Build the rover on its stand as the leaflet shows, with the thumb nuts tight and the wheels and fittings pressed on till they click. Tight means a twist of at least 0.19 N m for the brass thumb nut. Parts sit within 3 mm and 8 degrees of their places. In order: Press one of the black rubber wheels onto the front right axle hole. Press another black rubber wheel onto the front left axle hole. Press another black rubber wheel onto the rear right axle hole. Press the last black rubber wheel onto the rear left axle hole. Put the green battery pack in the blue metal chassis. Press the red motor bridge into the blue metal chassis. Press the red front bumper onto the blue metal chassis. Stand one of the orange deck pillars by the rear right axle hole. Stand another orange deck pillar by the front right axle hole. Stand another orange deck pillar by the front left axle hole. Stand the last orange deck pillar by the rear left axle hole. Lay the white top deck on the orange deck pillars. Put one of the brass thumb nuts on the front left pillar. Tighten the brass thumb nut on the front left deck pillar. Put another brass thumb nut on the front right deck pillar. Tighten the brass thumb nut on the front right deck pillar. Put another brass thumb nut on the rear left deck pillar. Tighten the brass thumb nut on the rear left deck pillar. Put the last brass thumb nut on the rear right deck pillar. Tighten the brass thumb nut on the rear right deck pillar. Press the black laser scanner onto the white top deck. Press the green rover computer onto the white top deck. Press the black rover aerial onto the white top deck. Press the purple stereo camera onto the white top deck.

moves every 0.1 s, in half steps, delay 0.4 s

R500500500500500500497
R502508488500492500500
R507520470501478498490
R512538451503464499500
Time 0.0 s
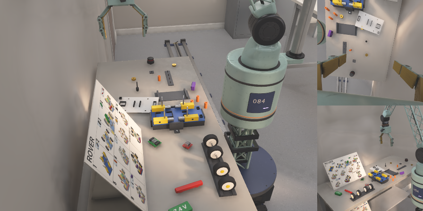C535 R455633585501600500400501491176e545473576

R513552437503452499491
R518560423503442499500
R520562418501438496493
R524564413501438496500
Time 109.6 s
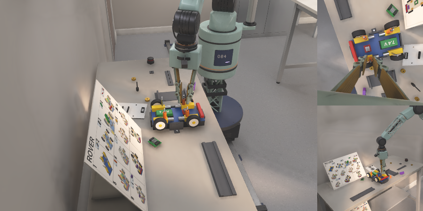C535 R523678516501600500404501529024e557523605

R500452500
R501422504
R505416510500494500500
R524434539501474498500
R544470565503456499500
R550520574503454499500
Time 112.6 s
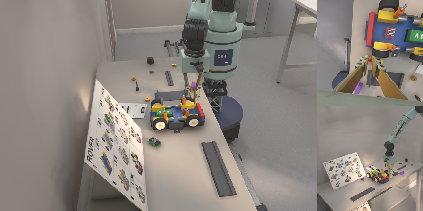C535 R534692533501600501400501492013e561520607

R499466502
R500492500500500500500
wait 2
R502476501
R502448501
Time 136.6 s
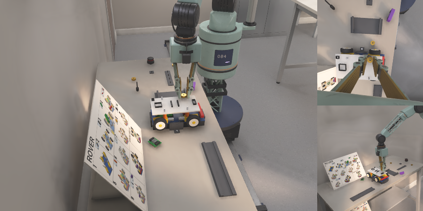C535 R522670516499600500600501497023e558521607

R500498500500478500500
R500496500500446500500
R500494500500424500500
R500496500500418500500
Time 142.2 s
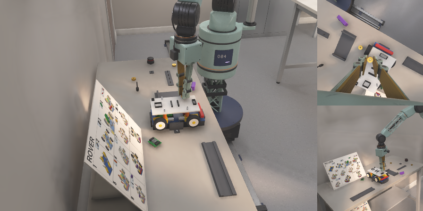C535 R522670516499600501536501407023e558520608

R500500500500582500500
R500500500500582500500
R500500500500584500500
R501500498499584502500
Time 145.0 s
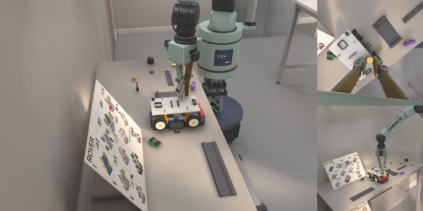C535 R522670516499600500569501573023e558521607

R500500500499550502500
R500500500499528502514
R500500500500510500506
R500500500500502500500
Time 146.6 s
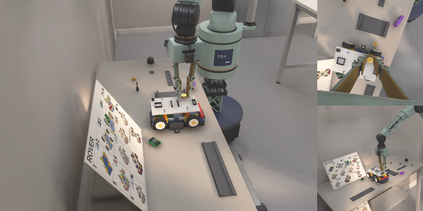C535 R522670516499600499595501531029e558520608

R502500501502418501500
R500500500500418500500
R500500500500418500500
R500500500500420500500
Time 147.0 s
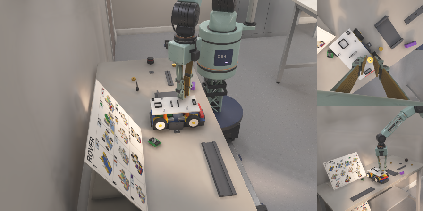C535 R522670516499600499560501580029e558520608

R501500498500420500500
R500500500500420500500
R500500500500418500500
R500500500500418500500
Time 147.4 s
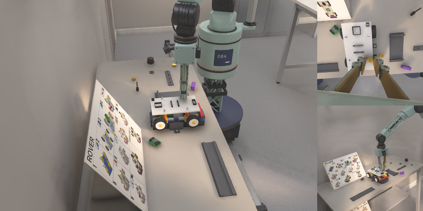C535 R522670516500600499503501600029e558520608

R500500500500418500500
R499500502500420500500
R499500502500420500500
R500500500500420500500
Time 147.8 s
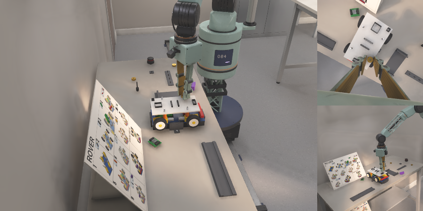C535 R522670516500600499446501584029e558520608

R500500500502420501500
R500500500502418501500
R500500500500418500500
R500500500500418500500
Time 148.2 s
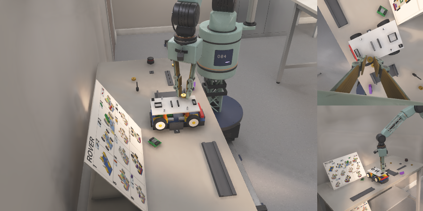C535 R522670516501600499407501538029e558520608

R500500500500420500500
R500500500500420500500
R500500500500420500500
R500500500500418500500
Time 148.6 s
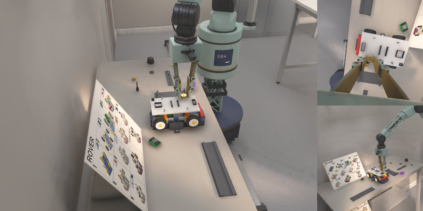C535 R522670516501600501402501478029e558520608

R500500500500418500500
R500500500500420500500
R500500500500420500500
R500500500500420500500
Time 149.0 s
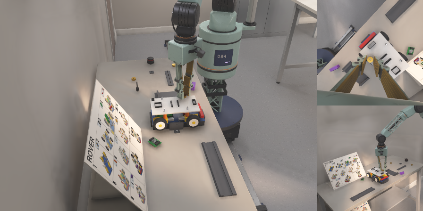C535 R522670516500600501432501426029e558520608

R500500500500418500500
R500500500500418500500
R500500500500420500500
R500500500500420500500
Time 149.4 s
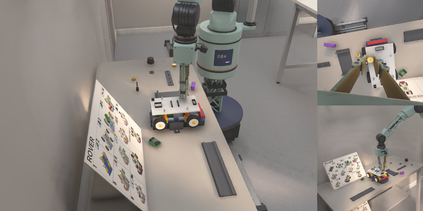C535 R522670516500600501487501401029e558520608

R498500499500418500500
R498500499500440500500
R500500500500474500500
hold
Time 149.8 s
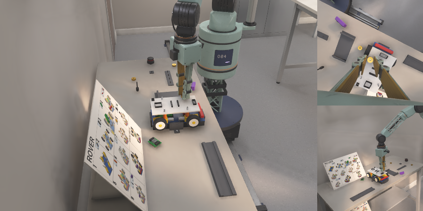C535 R522670516499600501546501411029e558520608

R500500500500500500500
hold
R500500500500500500480
hold
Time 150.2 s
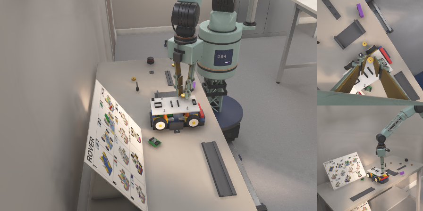C535 R522670516499600500579501438029e558520608

hold
hold
hold
hold
hold
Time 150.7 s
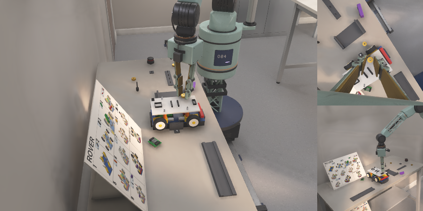C535 R522670516499600500579501438029e558520608

R500500500500522500500
R500500500500556500500
R500500500500578500500
R500500500500582500500
R500500500500582500500
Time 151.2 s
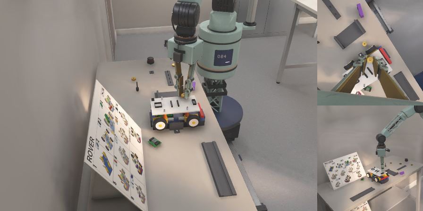C535 R522670516499600500579501438023e558520608

R500500500500582500500
R500500500500582500500
R500500500500584500500
R500500500500584500500
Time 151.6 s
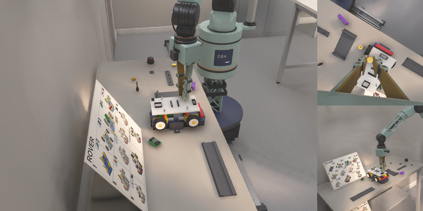C535 R522670516499600501546501411023e558520608

R501500498500582500500
R501500498500582500500
R501500498500582500500
R500500500500582500500
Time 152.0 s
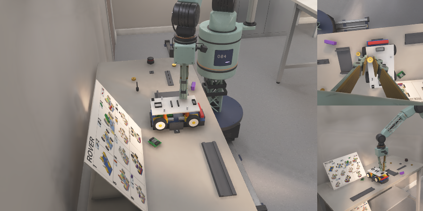C535 R522670516500600501478501402023e558521608

R500500500500582500500
R500500500500584500500
R500500500500584500500
R500500500500584500500
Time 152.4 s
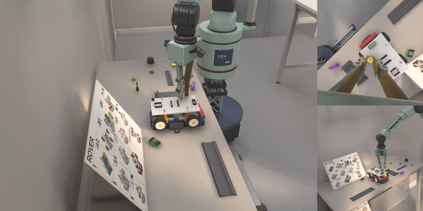C535 R522670516501600501425501433023e558521607

R500500500499582502500
R500500500499582502500
R500500500500584500500
R500500500500582500500
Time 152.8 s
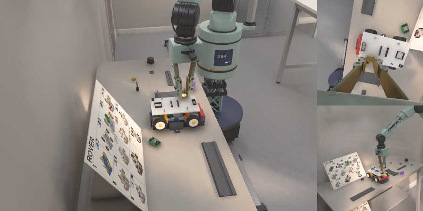C535 R522670516501600501401501489023e558521607

R500500500500582500500
R500500500500582500500
R500500500500584500500
R500500500500584500500
